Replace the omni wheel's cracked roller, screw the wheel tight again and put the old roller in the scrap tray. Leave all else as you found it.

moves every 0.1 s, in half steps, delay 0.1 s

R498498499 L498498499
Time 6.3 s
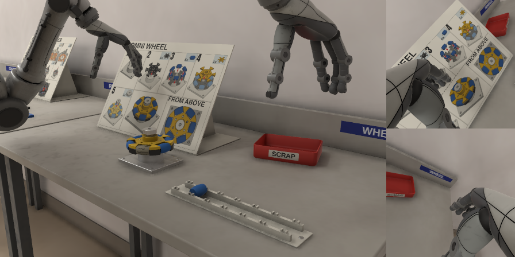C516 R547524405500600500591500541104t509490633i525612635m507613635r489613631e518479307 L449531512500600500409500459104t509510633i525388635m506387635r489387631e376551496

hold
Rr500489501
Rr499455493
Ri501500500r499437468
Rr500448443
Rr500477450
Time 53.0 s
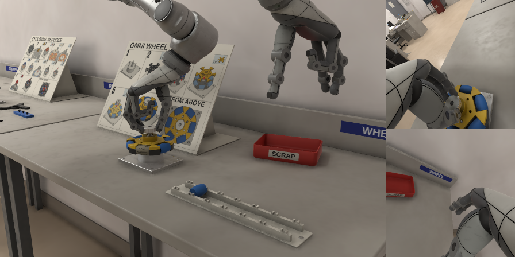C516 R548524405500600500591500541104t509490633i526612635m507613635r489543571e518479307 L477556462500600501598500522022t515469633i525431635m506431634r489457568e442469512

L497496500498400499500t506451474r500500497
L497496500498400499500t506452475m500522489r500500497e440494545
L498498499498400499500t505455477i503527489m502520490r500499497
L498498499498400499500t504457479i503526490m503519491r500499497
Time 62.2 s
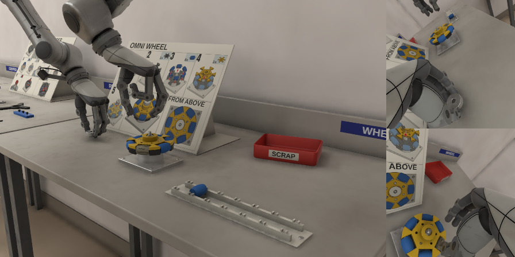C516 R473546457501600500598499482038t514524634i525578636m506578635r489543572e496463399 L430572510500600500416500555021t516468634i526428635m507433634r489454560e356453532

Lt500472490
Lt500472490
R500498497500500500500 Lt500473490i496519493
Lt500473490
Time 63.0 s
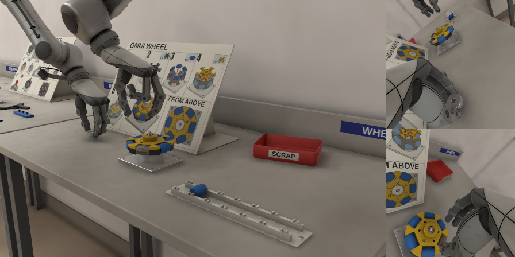C516 R473545457500600500598500483038t514524634i525578636m506578635r489543572e496463399 L431572509500600500416500555021t516468634i526429635m507433634r489454560e356453532

Lt500471489
Lt500471489
R503504500 Lt500472489
R511518509 Lt500472490
R516532515 Lt499472490
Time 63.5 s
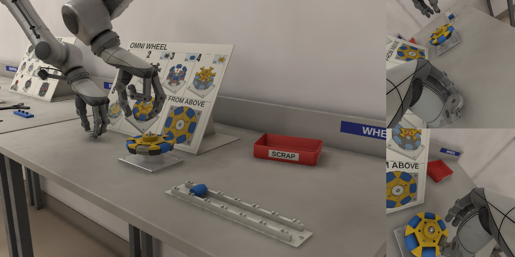C516 R474547458500600500598500483038t514524634i525578636m506578635r489543572e496464400 L431572509500600500416500555021t516468634i526429635m507433634r489454560e356453532

R519540517 Lt499472490
R516540512 Lt499472490
R510536507 Lt499472490
R504530501 Lt499472490
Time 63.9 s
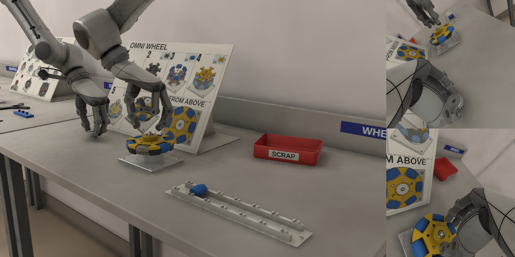C516 R477556462500600499598500483038t514524634i525578636m506578635r489543572e494469401 L431572509500600500416500555021t515468634i526429635m507433634r489454560e356453532

R500528497 Lt499472490m500507497
R498522496t500502501i500497500m500498500 Lt499472490
R500512497t501504501i500494500m500495500 Lt499473490
Lt499472490
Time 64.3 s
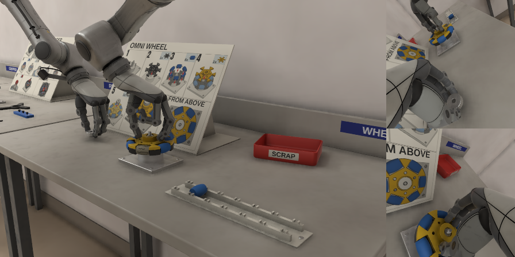C516 R478560462500600500598500483035t514525634i525575636m506576635r489543572e494472401 L431572509500600500416500555021t515468634i526429635m507433634r489454560e356453532

Rt501506500i500495500m500495500 Lt499472490
R500502497t501506498i500497499m500498499 Lt499471489m500508497
Rt503527492i498487496m500489496r500500497 Lt499472489
Rt505544481i497478492m499481491 Lt499472489
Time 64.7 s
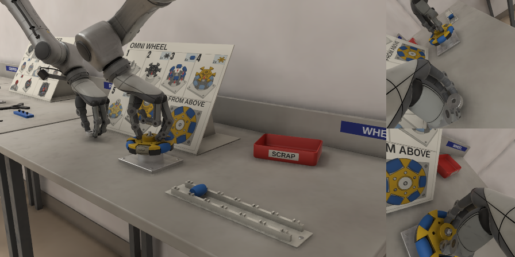C516 R478560462500600500598500483029t515527634i526572635m506572635r489543571e494472401 L431572509500600500416500555021t516468634i526429635m507433634r489454560e356454532

Rt507552473i496473489m499476489r500500497 L499498494t499471489
Rt507551473r500500497 Lt499471489i496521492
R500498497t507550474r500500497 Lt499471489
R500490497t506546477i498474490m500479490r500500497 Lt499471489
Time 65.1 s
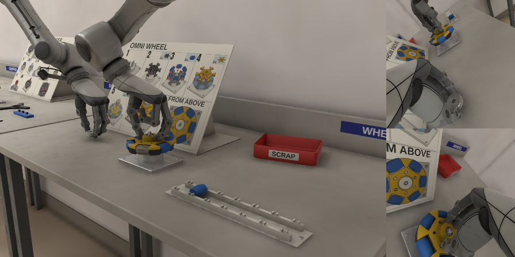C516 R477560462500600500599500483026t515529634i524572635m505571634r489544567e494472401 L431572509500600500416500555021t516468634i526429635m507433634r489454560e356453532

R500484497t505542481i498477492m501481492r500500497 Lt499470489
R500478497t503535486i498481494m501485494r500501497 Lt499470488i497522492
R500470497t502530489i497484495m501488495r500501497 Lt499470488
R500454497t501524492i498487496m500490496r500501497 Lt499470489
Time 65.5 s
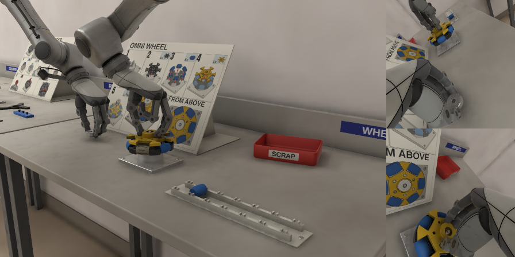C516 R477557462500600500599500483026t515529634i526572635m506572635r489544563e494470401 L431572509500600500416500555021t516468634i526429635m507433634r489454560e356453532

R515446491t500520494i498489497m500492497 Lt499470489
R547452475t500519495r500501498 Lt499471489i497521492
R581468461t501523493i497486496m500489496r500502499 Lt498471489
R605492449t502529490i497484495m500487495 Lt498472489
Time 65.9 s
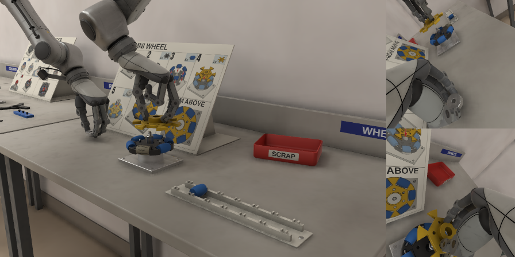C516 R486547458500600500599500483027t515528634i526572635m506572635r489546560e501462394 L430572509500600500416500555021t516468634i526429635m507433634r489454560e356453532

R616510445t502533488i497482494m500485494 Lt498472490
R616520445t503537485i497480493m500484493 Lt498472490i496520493m500507498
R601534451t503537485m500483493 Lt498472490
R570568465t503536486e524548463 Lt498473490
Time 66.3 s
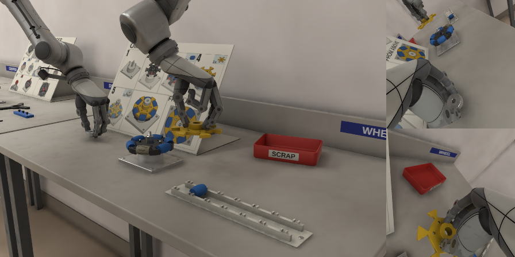C516 R510552447500600500599500483026t515529634i527571635m507572635r489547560e511462379 L431572509500600500416500555021t515468634i526429635m507433635r489454560e356453532

R539588479t503535486m499484493 Lt498473490i497520493
R515582491t502533488i496482494m499485494 Lt498474490m500506497
R501554498t502531489i496483495m499486495 Lt498474491
R497524498t502530490i497483495m500487495 Lt497474491
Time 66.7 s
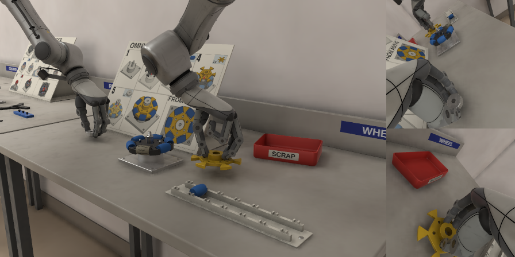C516 R515568444500600500598500483027t515529634i526572635m506572635r489547560e511473377 L431572509500600500416500555021t515468634i526429635m507433634r489454560e356453532

Rt502529490 Lt498471489i497521492m500508497
R497498498t501528491i498484495 Lt498470488
Rt501527491i497485495m499488495 Lt498470488
Rt501526492m499489496 Lt498470488i496521492
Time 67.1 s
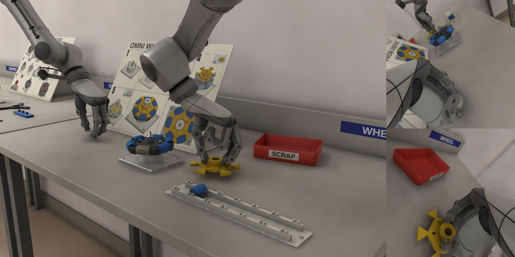C516 R515569444500600500598500483027t515529634i527571636m507572635r489547560e511474378 L431572509500600500416500555021t516468634i527429635m507433634r489454560e356453532

Rt501525492i497486496 Lt498470489
Rt501526492 Lt498470489
R498496496t501527492 Lt498471489
Rt501528491i497484495m500488495 Lt498472489m500507497
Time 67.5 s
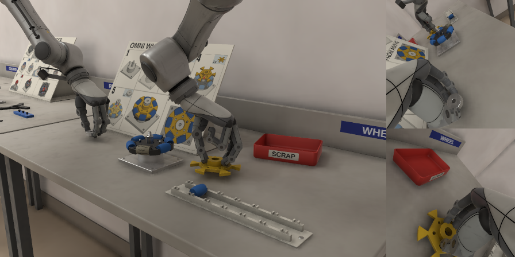C516 R515569444500600500598500483027t515529634i526571636m506572635r489547560e511474378 L431572509500600500416500555021t515468634i527429635m507433634r489454560e356453532

Rt501528491 Lt498473490
Rt501527491 Lt497473490i496520492
Rt501527491i498485495 Lt497473491i496520493m500506498
R498504499t501527491 Lt497473490
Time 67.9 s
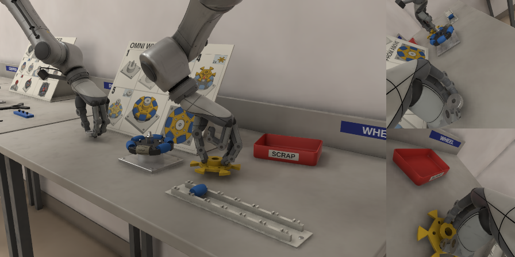C516 R515569444500600500598500483027t515529634i526571636m506572635r489547560e511474377 L431572509500600500416500555021t515469634i527429635m507434634r489454560e356453532

R498510499t501528491i498484495 Lt498472490
R498514496t501528490 Lt497472490
R498514496t501524492i497487496m500490496 Lt498472489i496521492m500507497
R500508497t500510498i499494499m500496499 Lt498472489
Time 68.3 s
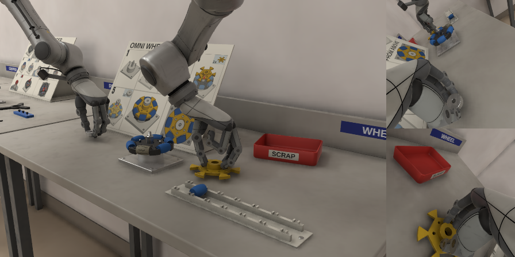C516 R515572444500600500598500483027t515528634i526571635m506571635r489547560e511476378 L431572509500600500416500555021t515468634i527429635m507433634r489454560e356453532

R500504497t500499500i500501500m499500500 Lt498472489
R500500497m500501500 Lt498470488i496522491m500508497
Ri500501500 Lt498468488i496523491
Rt500500499i500501500m500501500 Lt498468487m500509496
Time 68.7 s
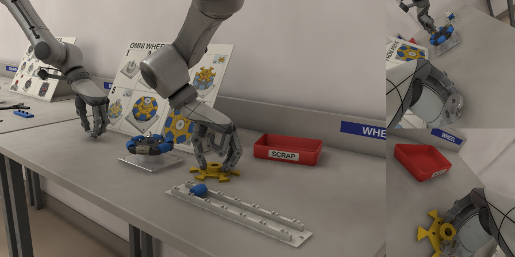C516 R515572444500600500598500483031t515526634i527573636m506573635r489547560e511476378 L431572509500600500416500555021t515468634i527429635m507434634r489454560e356453532

Rt500498500i500502500m500502500 Lt498468487
Rt499496500i499506500m500506500r500499502 Lt498469488m500508497
Rm501505500r500499505 Lt498470489i495522492m500507498
R500490497502502501500t500499500i499505499m501503500r500499506 Lt498471489
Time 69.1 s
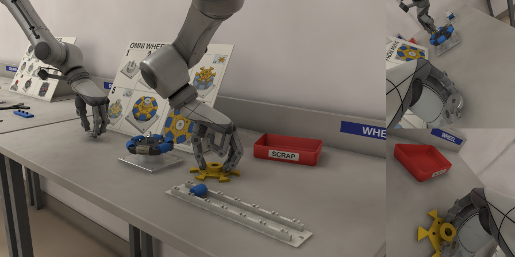C516 R515572444500600500598500483039t514523634i526578636m506578635r489546562e511476378 L431572509500600500416500555021t515469634i527429635m507434634r489454560e356453532

R500466497500506503500m501499500r500499506 Lt498472489i496521492m500506497
R500438497501514508500t501504500i500497500m500498500r500498507 Lt497473490i497521492m500506497
R497412498505530519500m500496500 Lt497473490
R487408497510546530500 Lt498471490m500507498
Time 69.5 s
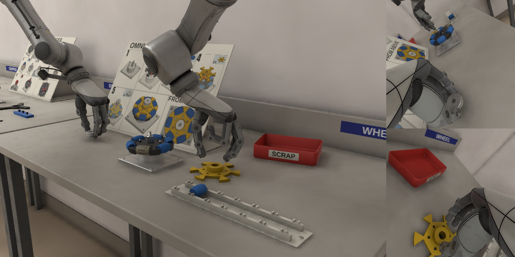C516 R514561444494600502596507472035t514526634i526577635m507576635r490544571e512470375 L431572509500600500416500555021t515469634i526429635m507433634r489454560e356453532

R468426498516558535500t500503500i500499500m500499500 Lt498470489i496522492
R447456500520564536500t501513498i499495499m500495499r500500498 Lt498470489
R432482500522566534500t500501500i500499500m500500501r500500499 Lt497471489
R424496500524566528500t499497500 Lt497472490i497521492m500506497
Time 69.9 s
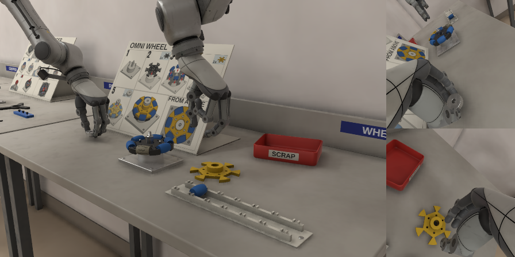C516 R504550446476594523570534437023t516534633i525573635m507572635r489544570e515472369 L431572509500600500416500555021t515469634i526429635m507433635r489454560e356453532

R420502502521570521500t499493501m500502501r500500501 Lt497473490
R420504502517574513500 Lt497473491m500506498
R420506502511576509500 Lt497473490
R422508503506574505500 Lt497472490m500506498
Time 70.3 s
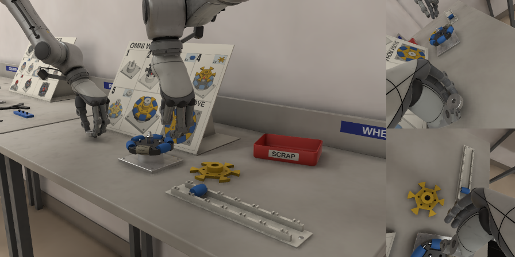C516 R488551448486587546527549417031t515527634i526575635m507574636r489543571e515480368 L431572509500600500416500555021t515469634i527429635m507433634r489454560e356453532

R428506505503572502500 Lt497472490
R435504506500566500500 Lt497472490
R450504502500550500500 Lt497472490
R467502500500534500500 Lt497472490
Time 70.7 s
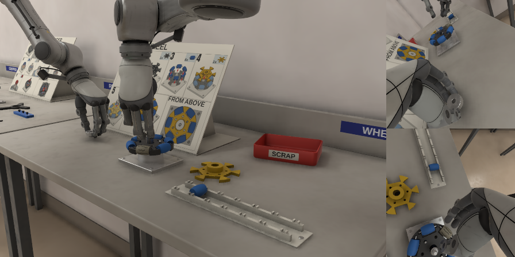C516 R476552449508587549487550414031t515527634i526575635m507574636r489544571e511484375 L431572509500600500416500555021t515469634i527429635m507433635r489454560e356453532

Lt497472490
R497498498 Lt497472490
Lt497472490
Lt497472490
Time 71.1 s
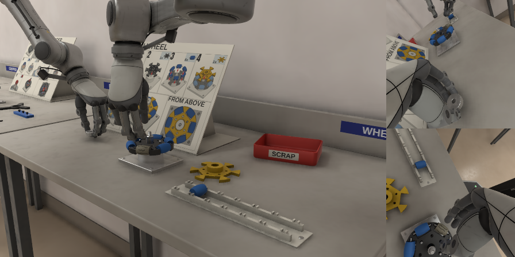C516 R475552450511587548481550415031t515527634i526575635m507574636r489544571e510485376 L431572509500600500416500555021t515469634i527429635m507433635r489454560e356453532

R498506499 Lt497472490
R498524499 Lt497472490
R498538496 Lt497472490
R498540496 Lt497472490i496521492
R500538497 Lt497472490
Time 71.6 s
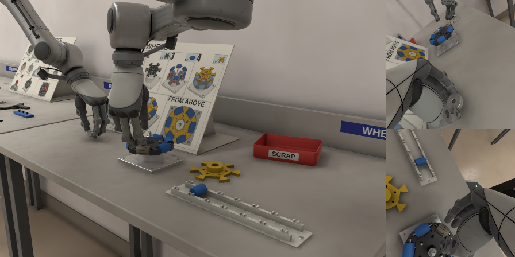C516 R475558450511587548481549415031t515527634i526575635m507574636r489544571e510489376 L431572509500600500416500555021t515469634i527429635m507433635r489454560e356453532

R500532497e494528498 Lt497472490
R500524497t501504500i500497500m500496500 Lt497472490
R498514496t501506500i500494500m500494500 Lt497472490
Ri500495500m500494500 Lt497472490
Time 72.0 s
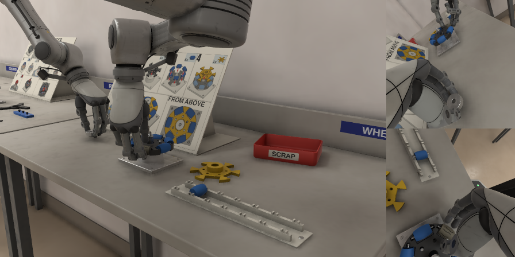C516 R475564450511587548481549415028t515529634i526573635m507572636r489544571e509493376 L431572509500600500416500555021t515469634i526429635m507433635r489454560e356453532

Rt501504500i500495500m500494499 Lt497472490
Rt501504500i500495500 Lt497472490
Rt501509498i499496499m500495498r500500499 Lt497472490
Rt503529488i498487495m499487493r500500497 Lt497472490
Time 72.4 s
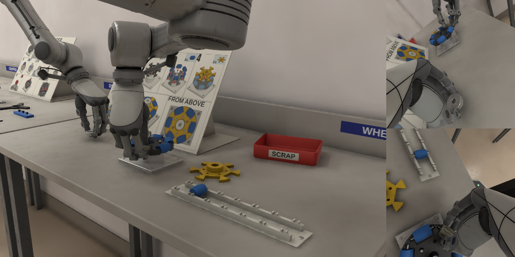C516 R475565449511587548481550415018t516533635i526567636m507567635r489544571e509493376 L431572509500600500416500555021t515469634i526429635m507433635r489454560e356453532

R500496497t506544476i497479490m498479488 Lt497472490
R500490497t505542477i497480491m499479489r500500497 Lt497472490
R500484497t506545474i496477489m501478488r500500497 Lt497472490
R499480494t506544475r500500497 Lt497472490
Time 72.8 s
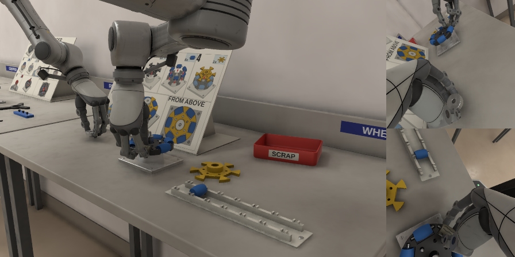C516 R475564450511587548481550415014t516536633i527566635m508566634r490544568e509492376 L431572509500600500416500555021t515469634i526429635m507433635r489454560e356453532

R501472496500496500500t505540479i495481492m495479490r500500497 Lt497472490
R505454496500480500500t503533484i495485494m495483492r500501497 Lt497472490
R520442497499460502500t502526489i496489496m495486494r500501497 Lt497472490
R549444502494440501500t502522492i498490497m496488495r500501497 Lt497472490i496522492
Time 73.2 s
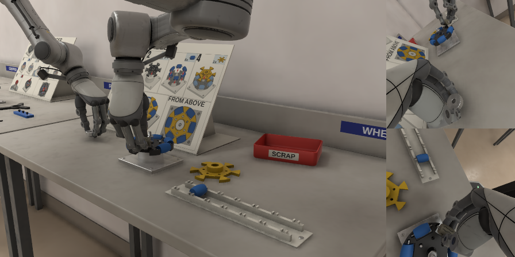C516 R475557449506587549489550414014t516536633i526566635m509567635r489544564e511487375 L431572509500600500416500555021t515469634i526429635m507433635r489454560e356453532

R584458506490428497500t502522492 Lt497472490
R613476511486424495500t502524490i498488496m499486494r500501498 Lt497472490
R629490513485422493500t503528488i497486495m499485493 Lt497472490
R632496516485422491500t504533485i497484494m499483492r499502499 Lt497472490
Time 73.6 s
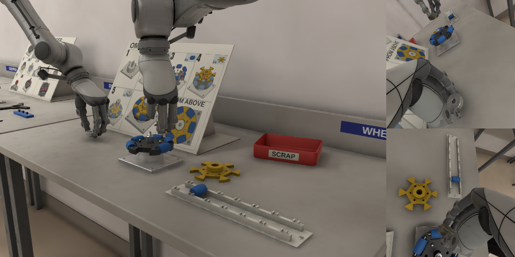C516 R493550451484591539535542416015t516536633i526567635m507566635r489545561e513476373 L431572509500600500416500555021t515469634i526429635m507433635r489454560e356453532

R628498518485422486500t504536482i497481492m499481490 Lt497473490
R621496523488422483500t504537481i497480492 Lt497473490
R612498528489422479500t504537481 Lt497473490
R606498533493422477500t504537481m500481490 Lt497472490
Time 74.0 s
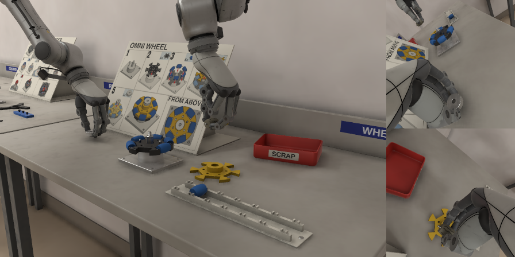C516 R519550454475595516578530445014t516536633i525567635m506566635r489547560e511471377 L431572509500600500416500555021t515469634i526429635m507433634r489454560e356453532

R599498536494422475500t504536482 Lt497472490
R595496538497422475500t503535483i498481492m499481491 Lt497472490
R588498540501422473500t503534484i498482493m497482491 Lt497472490
R587498542506422472500t503532486i498484494m496483492 Lt497473490
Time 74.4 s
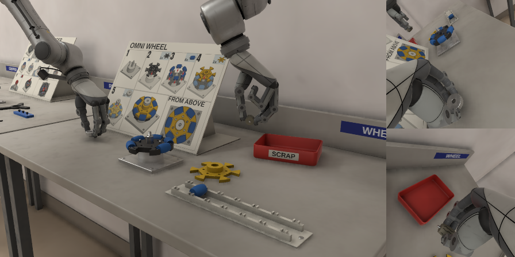C516 R540550461486599499599514496014t516536633i525566635m509566635r489547560e510469379 L431572509500600500416500555021t515469634i526429635m507433634r489454560e356453532

R583502539510422475500t502530486i497485494 Lt497473490
R582512538513424477500t502529487m498484492 Lt497473490
R570524531513436480500t502529488m500485493 Lt497472490
R541542516511462486500t503533485i498483493m500483492 Lt497472490
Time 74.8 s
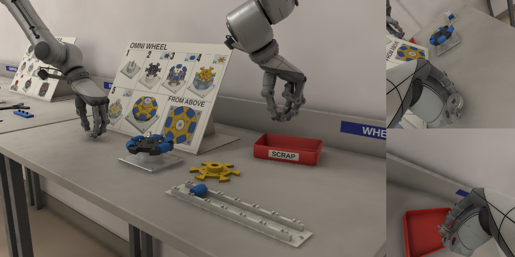C516 R559551470502600500587498549014t516536633i525567635m506566635r488547560e512476376 L431572509500600500416500555021t515469634i526429635m507433634r489454560e356453532

R512544504508486493500t503535484i498482493m499482491 Lt497472490
R497528500t503535483 Lt497473490
Rt503534483 Lt497473490
Rt503534483 Lt497473490
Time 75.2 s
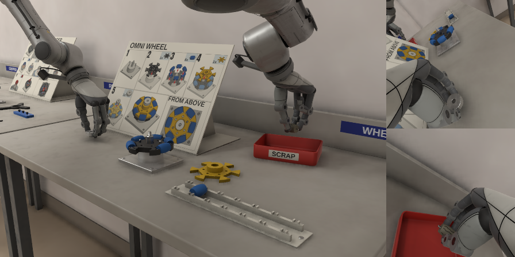C516 R562558472506600504581493558014t516536633i525567635m505566634r488547560e511481376 L431572509500600500416500555021t515469634i526429635m507433634r489454560e356453532

Rt503535483 Lt497472490
Rt503536483m500482491 Lt497472490
Rt503537482i498481492 Lt497472490
R498498496t502536482 Lt497473490
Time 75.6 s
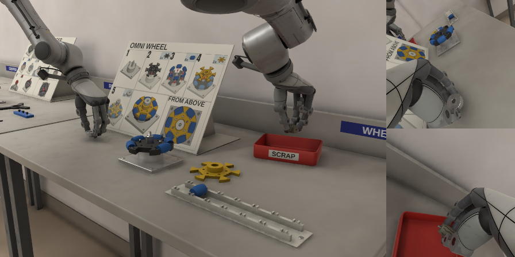C516 R562558472506600504581492558014t516536633i525567635m506566634r488547560e511481376 L431572509500600500416500555021t515469634i526429635m507433634r489454560e356453532

Rt502536483i497482493 Lt497473490
Rt502535483 Lt497473490
Rt502535484 Lt497472490
Rt502535484i498482493 Lt497472490
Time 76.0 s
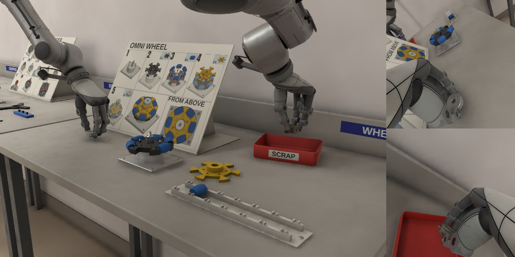C516 R562558472506600504581492558014t516536633i524567635m505565634r488547560e511481376 L431572509500600500416500555021t515469634i526429635m507433634r489454560e356453532

Rt501535483 Lt497473490
R498512496t501535483 Lt497473490
R498532496t501535484 Lt497473490
R496548495t501535484 Lt497473490
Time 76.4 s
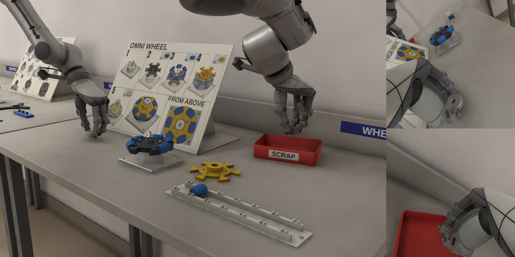C516 R562562471506600504581492558014t516536633i525567635m506565634r488547560e510483377 L431572509500600500416500555021t515469634i526429635m507433634r489454560e356453532

R497552498t501535484 Lt497472490
R497546498t501534484 Lt497472490
R498532496t500530487i498485494m500485493 Lt497473490
R498516496t500513496i499494498m500494497 Lt497473490
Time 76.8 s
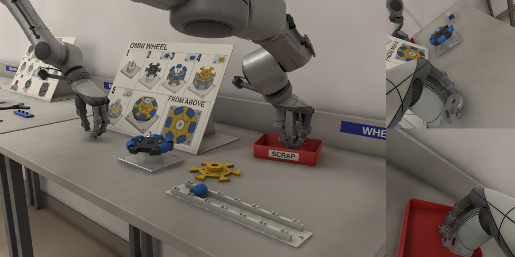C516 R562571472506600504581492558014t516536633i525567635m506565634r488547560e508490379 L431572509500600500416500555021t515469634i526429635m507433634r489454560e356453532

R498506496t500499500i500501500m499500500 Lt497473490
Rm500501500 Lt497473490
Lt497473490
Rt500500499i500501500m500501500 Lt497473490
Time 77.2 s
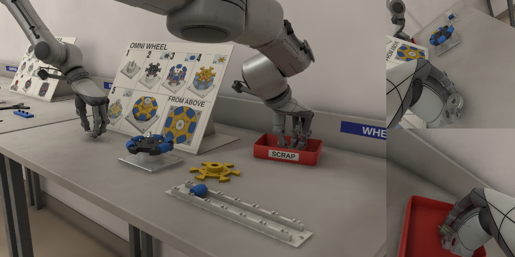C516 R562572471506600504581492558018t516533633i525568635m505567635r488547560e507491380 L431572509500600500416500555021t515469634i526429635m507433634r489454560e356453532

Rt500499500i500502500m500502500 Lt497473490
Rt499494500i500507500m500506500r500499502 Lt497473490
Rt499492501m501506500r501497506 Lt497473490
Rt499495500i501504500r501497507 Lt497473490
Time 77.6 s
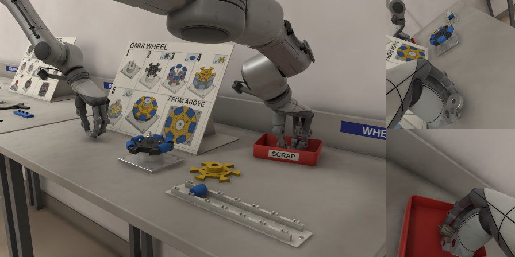C516 R562573471506600504581492558029t515529633i525574635m506573635r489545562e507491380 L431572509500600500416500555021t515469634i526429635m507433634r489454560e356453532

Rt500498500i501500500r500498507 Lt497473490
R498484496r500499505 Lt497473490
R498458496t500500501 Lt497473490
R490432490500514500500r500500502 Lt496473490
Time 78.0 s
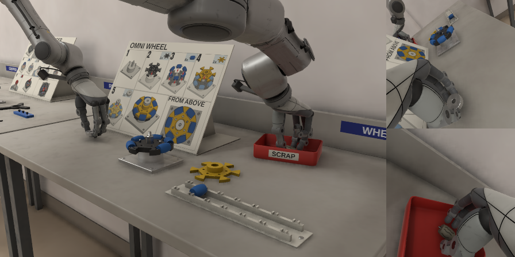C516 R562569472507600505581492558032t515526634i526574635m506574635r489543570e509488378 L431572509500600500416500555021t515469634i526429635m507433634r489454560e356453532

R476412479500540500500 Lt496473490
R456420456500554500500 Lt496473490
R430452431499554502500 Lt496473490
R414484411497548500500e518460466 Lt496473490
